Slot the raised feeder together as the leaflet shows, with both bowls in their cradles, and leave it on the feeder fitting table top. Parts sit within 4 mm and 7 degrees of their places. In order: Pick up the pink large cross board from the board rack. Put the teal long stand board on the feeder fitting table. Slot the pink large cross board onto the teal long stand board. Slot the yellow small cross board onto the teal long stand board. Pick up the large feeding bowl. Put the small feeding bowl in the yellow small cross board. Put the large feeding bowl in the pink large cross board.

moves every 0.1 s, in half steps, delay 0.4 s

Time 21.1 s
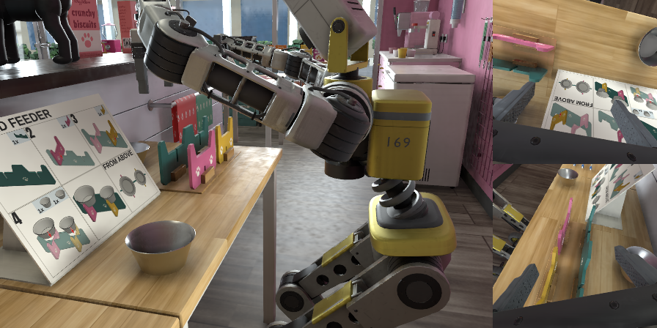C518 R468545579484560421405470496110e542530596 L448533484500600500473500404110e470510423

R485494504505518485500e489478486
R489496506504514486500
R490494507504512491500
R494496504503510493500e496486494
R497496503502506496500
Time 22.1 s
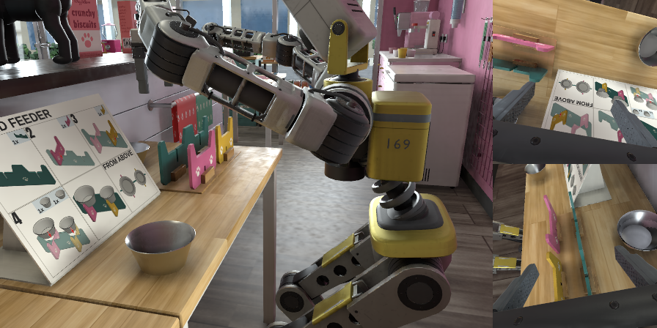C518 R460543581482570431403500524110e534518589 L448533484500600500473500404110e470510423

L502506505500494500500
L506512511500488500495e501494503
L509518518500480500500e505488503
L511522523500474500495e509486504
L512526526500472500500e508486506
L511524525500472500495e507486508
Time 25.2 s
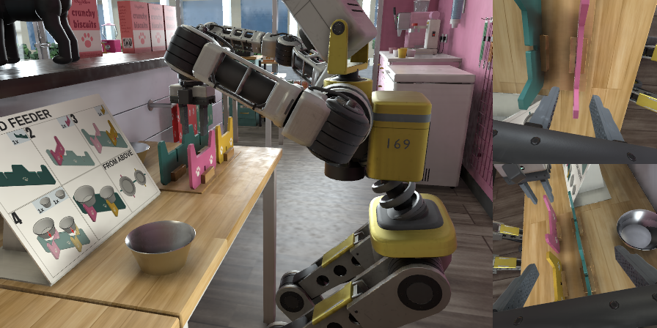C518 R459543581483571431403500525110e533518589 L464568516500600500593500462045e474512445

L502502501500498500500
hold
L500498500
L500500500
L500510500
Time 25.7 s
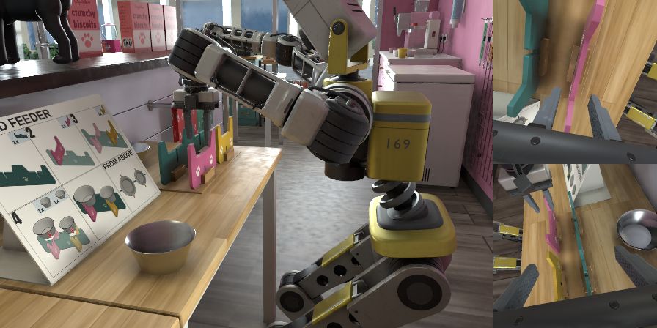C518 R459543581483571431403500525110e533518589 L465572520500600500597500475040e475513448

L500522500
L501534498e497506501
L501542498
L500544500
L500544500
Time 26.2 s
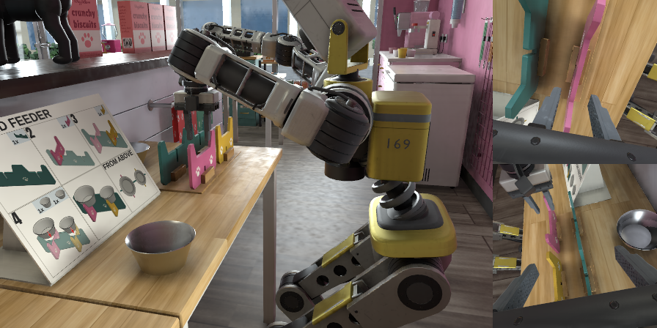C518 R459542581483571431403500525110e533518589 L465573520500600500597500475040e475513448

L500540500
L501534498
L500526500
L500518500
L500510500
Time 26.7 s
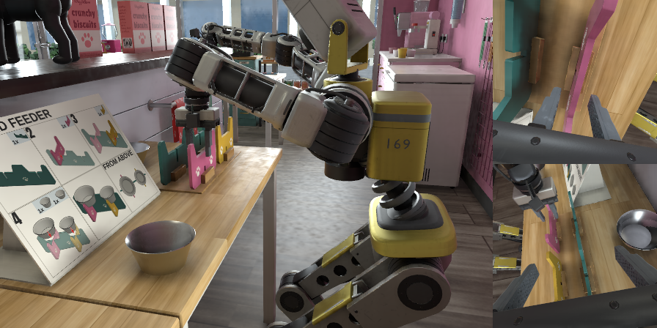C518 R459543581483571431403500525110e533518589 L465585520500600500597500475040e473517449

L500504500500502500500
L500500500
L500498500500500500460
hold
L500500500
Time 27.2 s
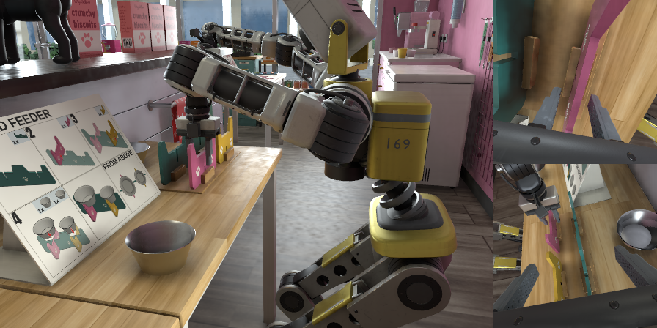C518 R459543581483571431403500525110e533518589 L465590520500600500597500475040e472520449

hold
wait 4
L500486500
L500468500
L502446501
L501432498
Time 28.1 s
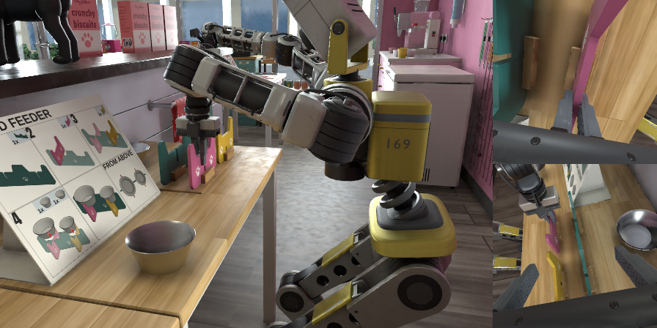C518 R459543581483571431403500525110e533518589 L465590520500600500597500475008e472520449

L501434487500496500500
L504444473500490500500
L503450455500484500500
L502454439500478500500
L501458426501474498500e501462426
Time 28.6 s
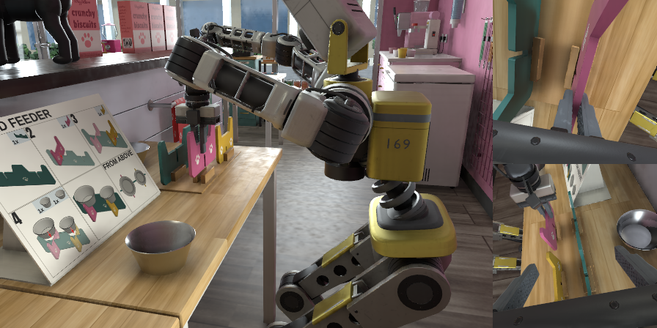C518 R459543581483571431403500525110e533518589 L466580520500600500597500475008e474516448

L499462420501472498500
L496468423498472499500
L494472431498474499500
L494476438500476500500
L494478442500476500500
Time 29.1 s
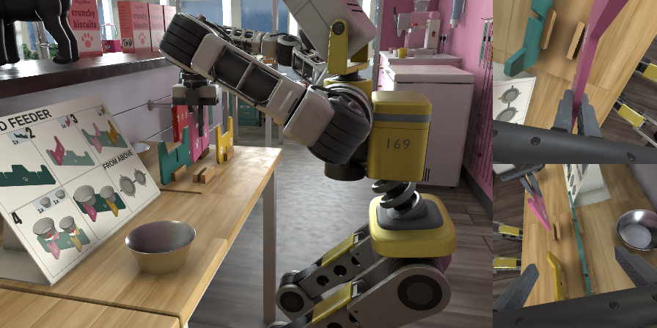C518 R459543581483571431403500525110e533518589 L466566506500600501600500492008e474506434

L495478445498474499500
L495478445498474499500
L493480444500474500500e517488448
R499502497500500500489 L491480443500474500500
R497512492 L491482443500472500500
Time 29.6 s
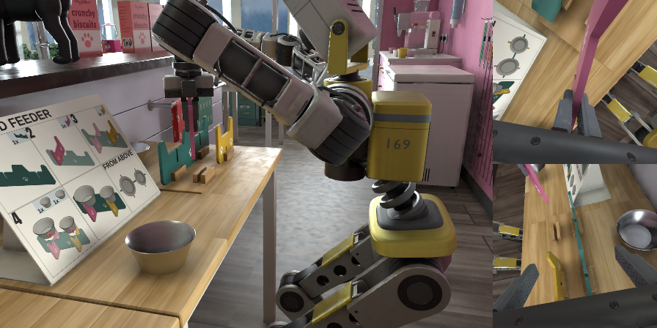C518 R459542581483571431403500525110e533518589 L465558487500600501599500517008e476501415

R494524484500502500487 L493484444500472500500
R491536476 L493486444500472500500
R489546471500500500488 L490486445500470500500
R489550466 L488486446498470499500
R490550465500500500488 L488486446498470499500e522500462
